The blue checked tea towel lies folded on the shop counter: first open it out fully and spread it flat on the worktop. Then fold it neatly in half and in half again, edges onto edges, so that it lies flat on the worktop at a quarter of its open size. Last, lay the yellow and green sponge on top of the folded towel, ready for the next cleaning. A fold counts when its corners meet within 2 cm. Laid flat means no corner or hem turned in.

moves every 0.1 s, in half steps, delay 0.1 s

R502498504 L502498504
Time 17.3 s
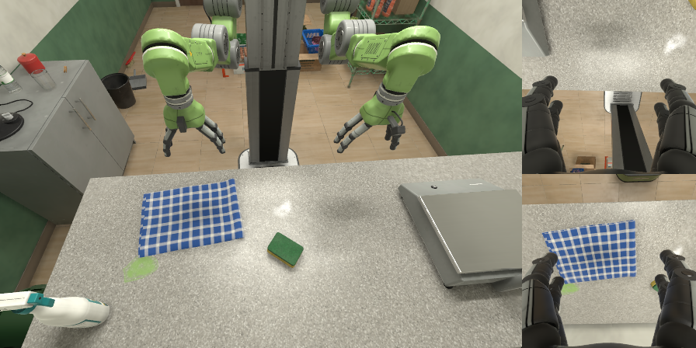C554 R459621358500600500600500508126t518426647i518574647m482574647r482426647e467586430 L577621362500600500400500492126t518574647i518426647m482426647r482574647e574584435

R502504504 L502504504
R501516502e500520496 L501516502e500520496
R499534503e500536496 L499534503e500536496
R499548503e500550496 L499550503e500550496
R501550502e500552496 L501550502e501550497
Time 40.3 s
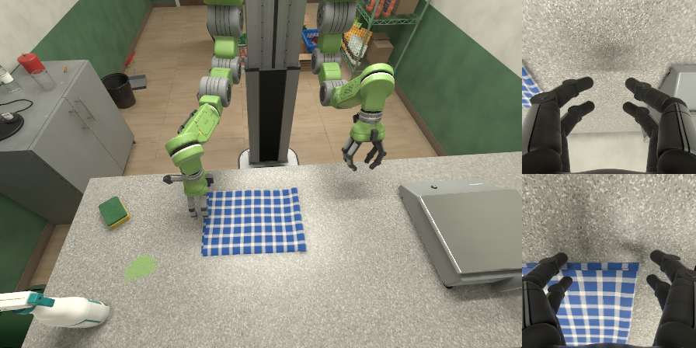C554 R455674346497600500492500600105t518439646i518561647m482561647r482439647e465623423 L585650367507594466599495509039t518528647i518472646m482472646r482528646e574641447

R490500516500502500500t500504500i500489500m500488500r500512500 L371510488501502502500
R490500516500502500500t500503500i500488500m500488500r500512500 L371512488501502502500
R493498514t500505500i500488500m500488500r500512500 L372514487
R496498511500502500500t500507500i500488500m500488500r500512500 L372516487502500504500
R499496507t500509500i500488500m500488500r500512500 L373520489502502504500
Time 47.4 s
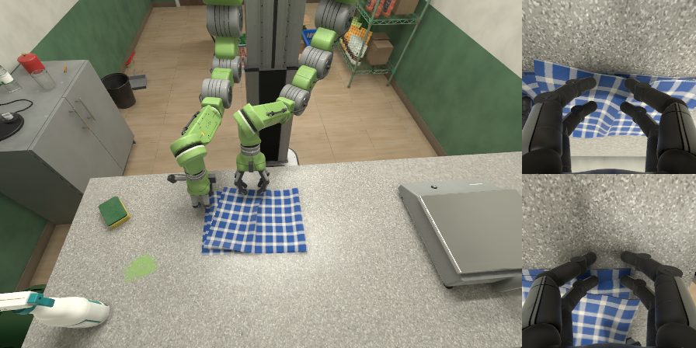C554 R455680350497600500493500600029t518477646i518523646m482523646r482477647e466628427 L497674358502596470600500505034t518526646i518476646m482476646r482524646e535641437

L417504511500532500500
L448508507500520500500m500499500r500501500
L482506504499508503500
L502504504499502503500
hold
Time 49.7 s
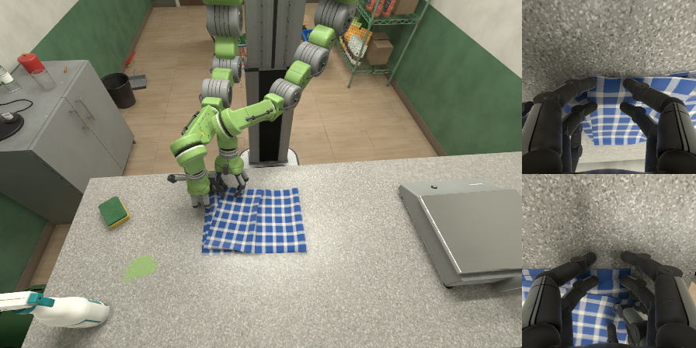C554 R455680350497600500493500600029t518477646i518523646m482523646r482477647e466628427 L478679358497595470599498484032t518524646i518476646m482477647r482523647e527636436

Rm500501501 Lt500496500i500504501m500505500r500495500
Lt500496500m500505500r500495500
Lt500495500i500504501m500505500r500495500
Lt500495500i500505500m500505500r500495500
Lt500495500i500505500m500505500r500495500
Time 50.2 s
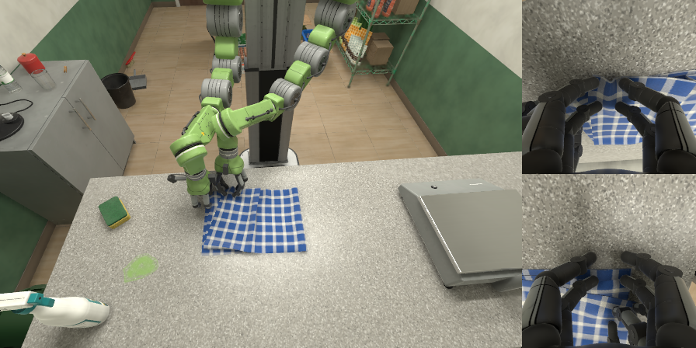C554 R455680350497600500493500600029t518477646i518523646m482523647r482477647e466628427 L478679358497595470599498484022t518519646i518480647m482484647r482516647e527636436

Lt500495500i500505500m500505500r500495500
Lt500495500i500505500m500505500r500495500
Lt500495500i500505500m500505500r500495500
Lt500495500i500505500m500505500r500495500
Lt500495500i500504500m500506500r500495500
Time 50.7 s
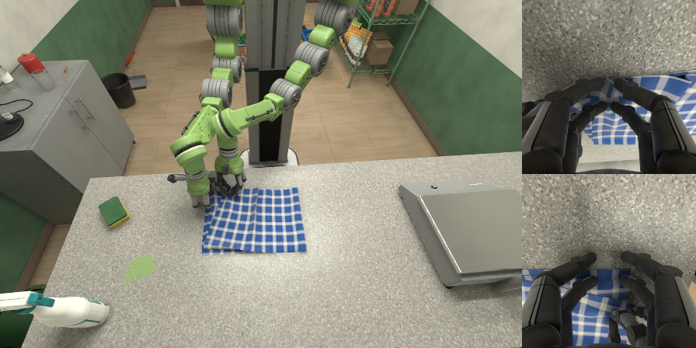C554 R455680350497600500493500600029t518477646i518523646m482523647r482477647e466628427 L478679358497595470599498484008t518512647i518487646m482491647r482509647e527636436

Lt500495500i500504501m500506500r500494500
Lt500494500i500504500m500507499r500493499
Lt500494499i500505500m500508498r500492498
Lt500497499i500507499m500505498r500495498
hold
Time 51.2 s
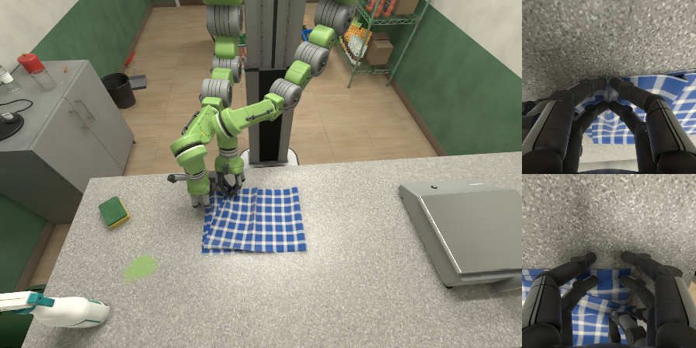C554 R455680350497600500493500600029t518477646i518523646m482523647r482477647e466628427 L478679358497595470599498484001t518508648i518491648m482493649r482508649e527636436

Lt500493497i500508497m500512495r500489495
Lt500488494i500513493m500518491r500482491
Lt500484492i500518490m500523488r500477488
hold
Rm500502500
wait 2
Rm500502501 Lr500481490
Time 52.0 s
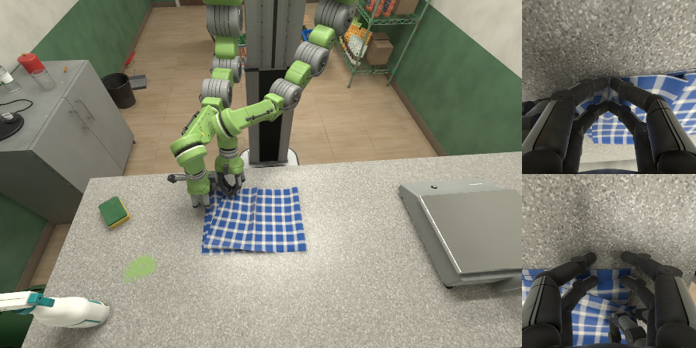C554 R455680350497600500493500600029t518477646i518523646m482523646r482477646e466628426 L478679358497595470599498484000t518507647i518492647m482495648r482505648e527636436

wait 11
L507494501501498502500
R501500502 L513482500501496502500
R501490502 L521470497501494502500
R499482503m500501501 L524464495499492503500
R492484502 L525460497499492503500
